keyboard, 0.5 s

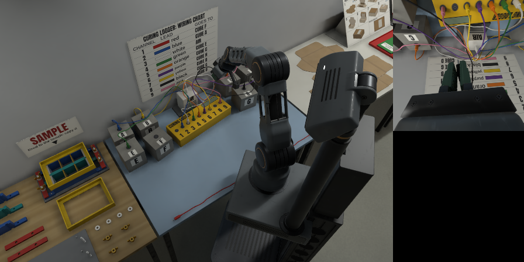R 56 976 1101, -35 87 36, -70 1 -71, 10. Base. Camera 1242, -3 78 62, 100 4 0

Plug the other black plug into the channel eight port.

> d6 f100 s12 x10
